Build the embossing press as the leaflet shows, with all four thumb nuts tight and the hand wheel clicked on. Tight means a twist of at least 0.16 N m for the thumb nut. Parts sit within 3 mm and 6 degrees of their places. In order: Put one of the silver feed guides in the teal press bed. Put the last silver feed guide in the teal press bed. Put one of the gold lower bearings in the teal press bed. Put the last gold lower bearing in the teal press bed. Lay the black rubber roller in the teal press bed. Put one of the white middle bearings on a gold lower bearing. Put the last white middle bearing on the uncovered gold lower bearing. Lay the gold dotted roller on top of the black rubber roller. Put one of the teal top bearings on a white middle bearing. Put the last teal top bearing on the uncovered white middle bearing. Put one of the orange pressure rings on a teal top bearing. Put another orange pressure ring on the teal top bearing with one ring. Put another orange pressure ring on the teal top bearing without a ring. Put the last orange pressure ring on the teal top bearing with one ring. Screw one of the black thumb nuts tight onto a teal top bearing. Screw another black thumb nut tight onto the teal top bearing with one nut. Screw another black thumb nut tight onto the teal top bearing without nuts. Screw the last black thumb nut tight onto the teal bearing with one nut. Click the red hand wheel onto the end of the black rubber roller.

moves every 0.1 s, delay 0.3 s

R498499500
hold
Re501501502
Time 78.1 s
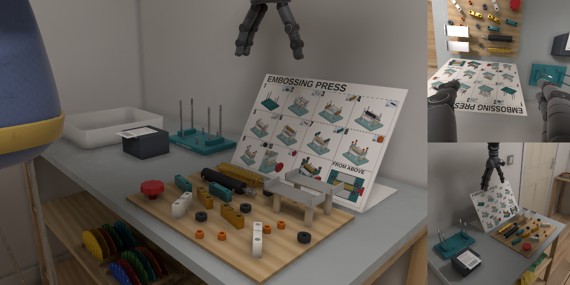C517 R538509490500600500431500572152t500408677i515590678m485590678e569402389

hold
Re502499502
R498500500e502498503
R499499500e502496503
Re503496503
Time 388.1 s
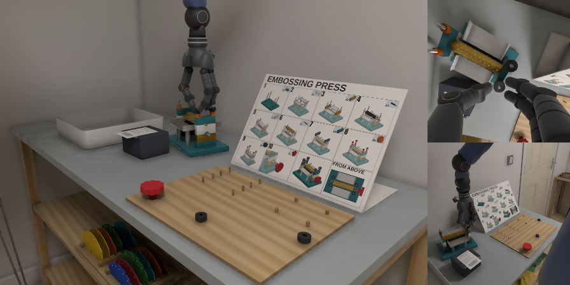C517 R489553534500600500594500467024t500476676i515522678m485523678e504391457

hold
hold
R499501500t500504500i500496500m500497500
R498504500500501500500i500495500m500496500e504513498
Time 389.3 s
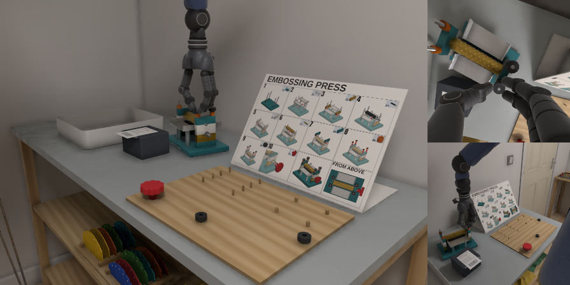C517 R490555534500600500570500428016t500478677i515514679m485519678e510404449

R499499500499550500500t500528486i500478490m500476490
R498499500500550500500i500480491
R498498499500549500500e503517492
R498498500500548500500
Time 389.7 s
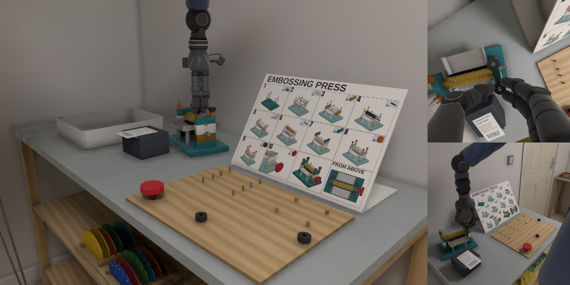C517 R490555535499600500499500400011t500481675i515512677m485517677e512414444

R498499500499547499500
R498499500499545500500e501517495
R498499500500543500500e500509499
R498498501500544500500
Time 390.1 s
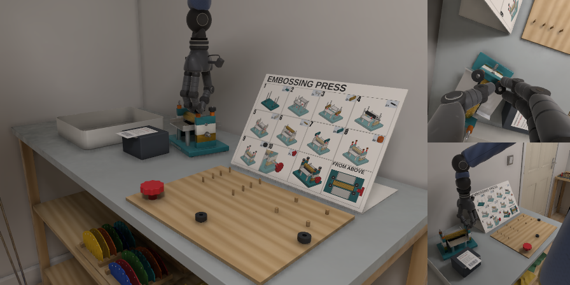C517 R490555534500600500431500427011t500481675i515512677m485517678e514422440

R498499501500547500500e500515497
R497499501500548500500m500475489
R498499501500548499500
R498499501500548500500e499516498
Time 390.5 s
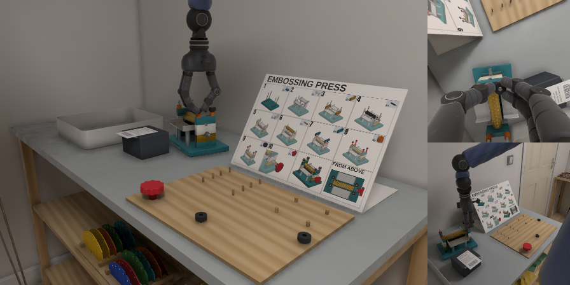C517 R490555533500600501400500498011t500482675i515512677m485518678e514427437

R498498502500548500500
R498499502500548500500
R499499502500548500500
R499499502500545500500e498512500
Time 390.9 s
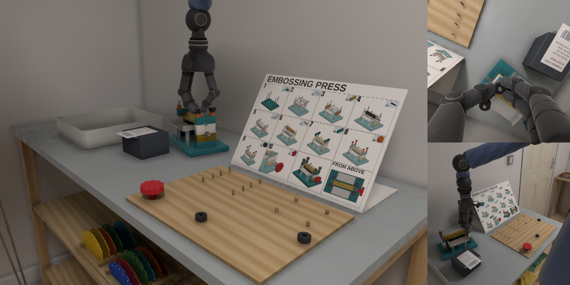C517 R490555533500600501425500566011t500481675i515512677m485517678e514434435

R499499502500533500500e500497502
R499499502500521499500e500489506
R500498502500517499500e500488506
R500498502500517500500e500492504
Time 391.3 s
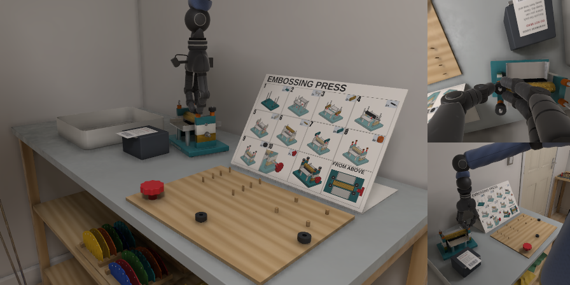C517 R489555533500600500474500597011t500482675i515512677m485517678e514437434

R500498501500516500500e500492504
R500498501500516500500e500488505
R500499501500516500500
R500498501501516500500
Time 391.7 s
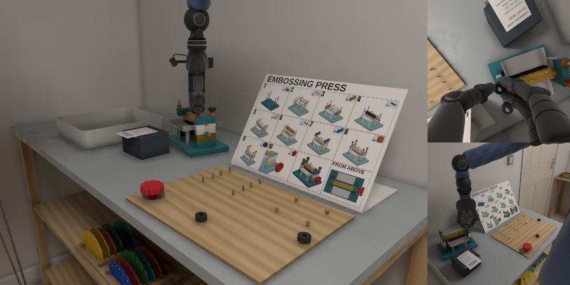C517 R489555533500600500500500600011t500482675i515512677m485517678e514433436

R500498501501517499500
R500499501500517499500
R500499501500516500500e499505501
R500499501500516500500
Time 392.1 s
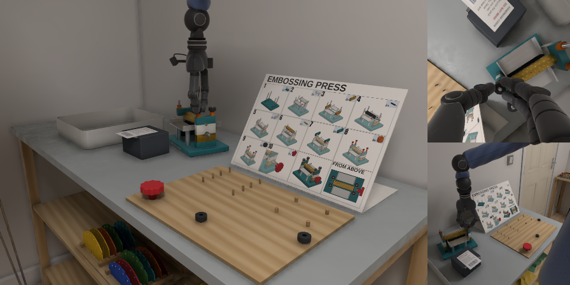C517 R489555533500600500526500597011t500481675i515512677m485517678e514433435

R501499500500516500500t500527487i500482492m500474488e500494503
R501498500500517500500e500489505
R501499500500521499500
R501499500500523499500e500504498
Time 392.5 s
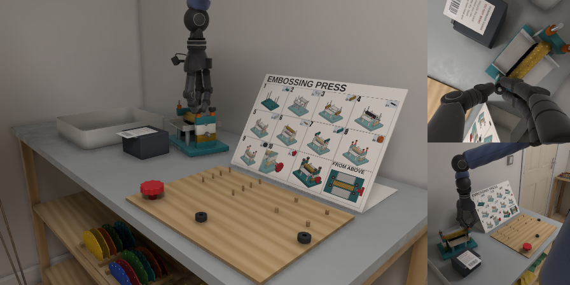C517 R489555534500600500546500589011t500481675i515511677m485518678e514433436

R501499499500518500500i500486493m500473487
R501499499500512500500
R501501498500509499500i500497499m500471486
R501503498500508499500t500517491i500491495m500478491
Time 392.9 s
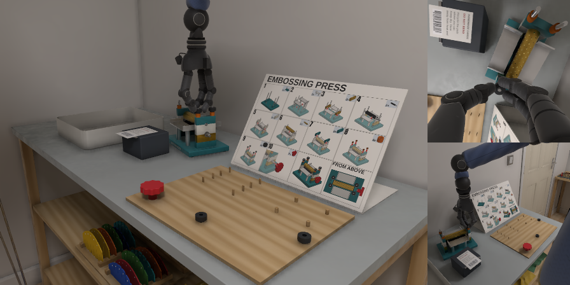C517 R489555534500600500570500571004t500484674i515503673m485519678e514432436

R501503498500509499500
R501503498500508499500t500518491i500490495m500477491
hold
hold
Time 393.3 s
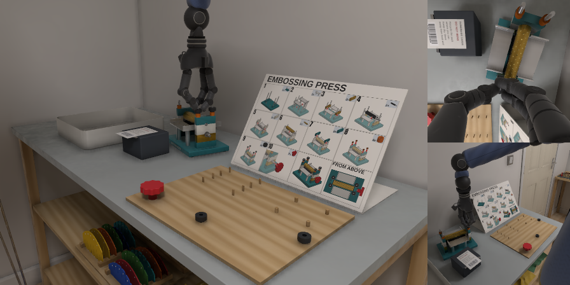C517 R489554534500600500579500561000t500491672i515501673m485516677e514434435

R501503498500501500500
hold
Ri500492495
R500502498t500510496i500499498m500485494
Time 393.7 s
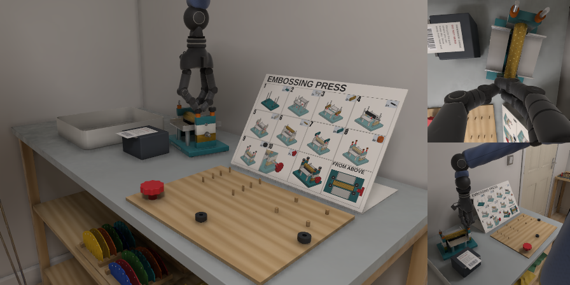C517 R489554534500600500582500558000t500491672i515500674m485516677e514434435

R501500498500495499500t500495502i500513503m500498499
R501498498500477499500t500486504i500521504m500506500e501489502
R501497498500459500500t500484505i500523505m500508501
R501498498500452500500t500484505i500522505m500508501
R499498499500451500500i500509502m500503501e500483505
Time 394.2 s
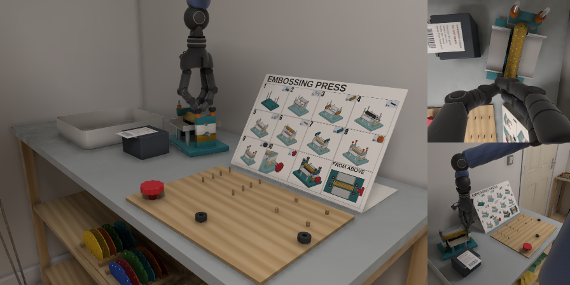C517 R489554534500600500577500564000t500489672i515503673m485516677e514432436

R498498500500450499500t500499500i500501500
R499497501500450499500t500503499i500497499
R499498500500451500500e498483508
R500498501500451501500i500498500
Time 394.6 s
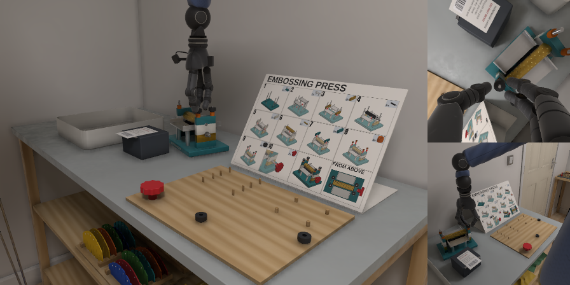C517 R490554533500600500515500599030t500473678i515526679m485523678e514425438

R500499501500452500500
R499500500500456500500e499486508
R499498500500474500500
R499498501
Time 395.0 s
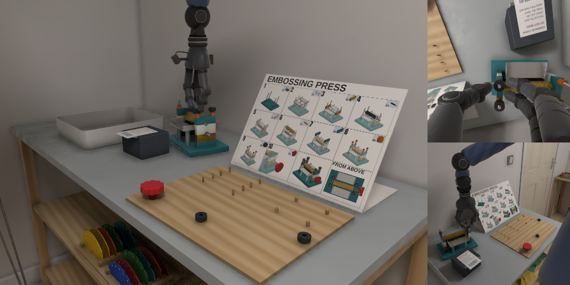C517 R490554534500600500442500581025t500476677i515523678m485523678e513417441

hold
hold
R498501500t500505500i500495500m500494500
R498504500
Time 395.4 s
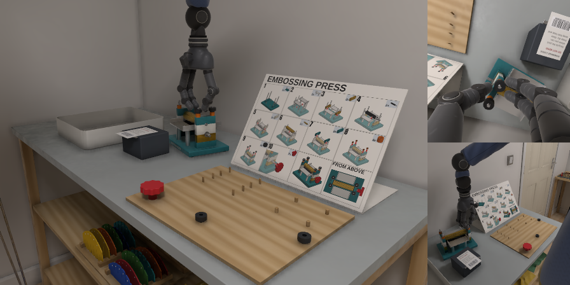C517 R490554534500600500419500559025t500476677i515523678m485523678e513414442

R499503500500505500500t500505500i500495500m500494500
R499501500500511500500t500499500i500495500m500498500
R498500500500515500500t500506498i500495498m500495498
R498500500500516500500t500517493i500487495m500487495
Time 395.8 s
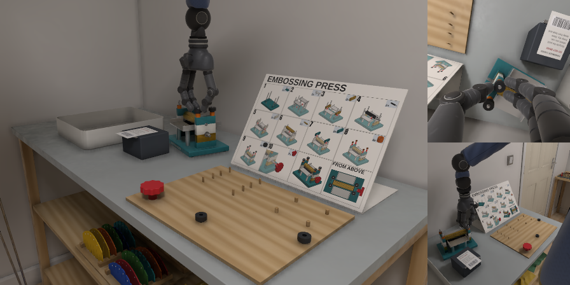C517 R490555534500600500420500560017t500479677i515519678m485519679e513416442

R498500500500516499500t500528486i500481491m500479490
R498499500500517499500t500523489i500484493m500483493e500506499
R498499500500517500500i500484493
R498499501500516500500t500524489i500482493m500481492
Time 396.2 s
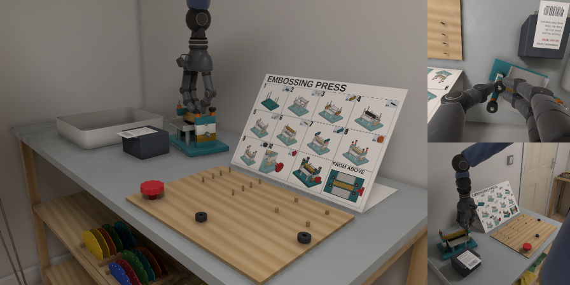C517 R490555534500600500435500576012t500482676i515516678m485515678e513419441

R499500501500517500500t500526487i500481491m500478490
R499500501501517500500
R499501501501512500500t500524488i500484493
R499503500500508500500t500517492i500485493m500482492
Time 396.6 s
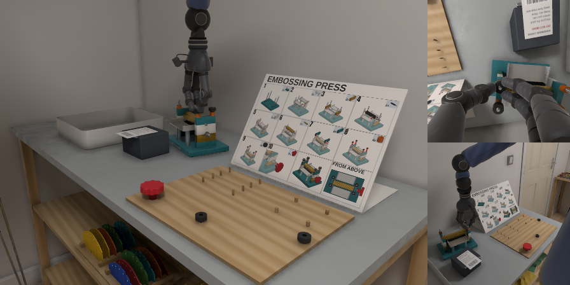C517 R490555533500600500460500591008t500484675i515513677m485516678e514421440

R499503500500506500500
R499499500500499500500t500518491i500484493m500481492
Rt500519490i500483492m500481491
hold
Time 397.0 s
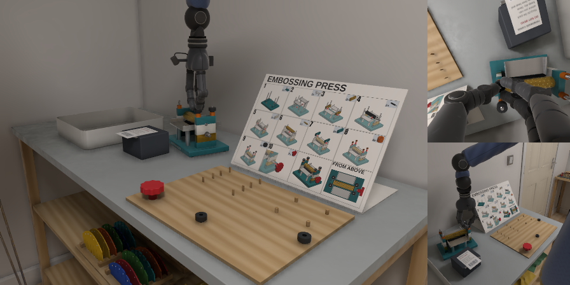C517 R490554534500600500472500596000t500490672i515512676m485513677e514423439

hold
hold
R500500499501505500500
R500500499501509500500
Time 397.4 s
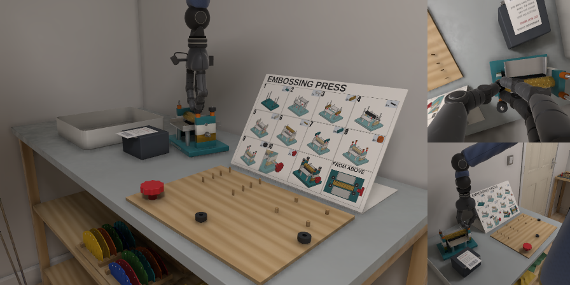C517 R490554534500600500470500595000t500490673i515511676m485513677e514422439

R500500499500507500500
hold
hold
R499499500500500500500
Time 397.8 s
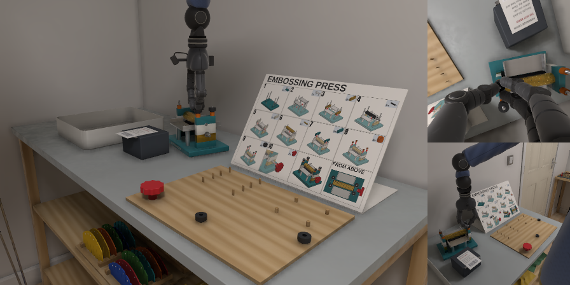C517 R490554534500600500479500598000t500490673i515511676m485513677e514423438

hold
hold
hold
R498499500500500500500
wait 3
Rm500480491
Rt500516492i500486494m500484493
Rt500503498i500498498m500496497
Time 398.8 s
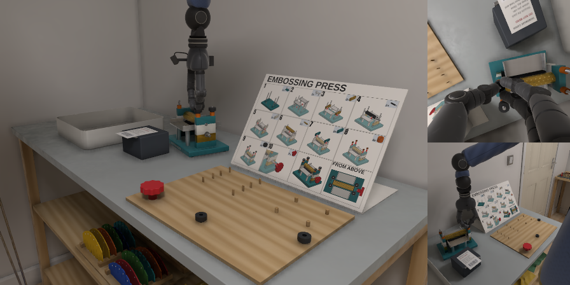C517 R490554534500600500478500598000t500490673i515512676m485513677e514423438

Rt500489503i500509501m500508501
Rt500484504i500513502m500512501
R499499500t500482504i500513502m500513502
Rt500484503i500507501m500507501
Rt500496501
Rt500501500
R499489495500500499500t500504500
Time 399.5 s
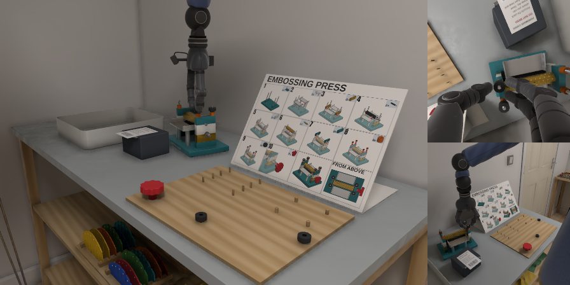C517 R490554534499600500478500598032t500471677i515524678m485525678e514424438

R500474486500499499500
R501471472501498500500
R502480458500498500500e512488460
R502493449499498500500e511493456
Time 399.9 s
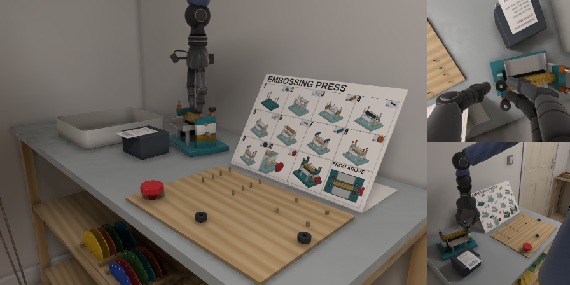C517 R490547529500600501477499597028t500474677i515525678m485525678e515420435

R502501448499498500500e509497455
R501506449e508502454
R501507450499498501500e506503454
R500509448499498501500e504507452
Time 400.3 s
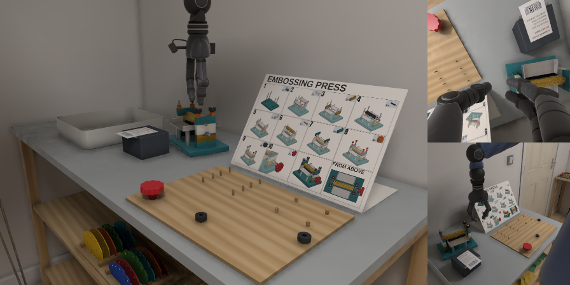C517 R492545507501600501474499597028t500474677i515525678m485525678e521416415

R501506449500498500500e503502451
R501509448e500504451
R501508448499498500500e499505450
R502506450e497502450
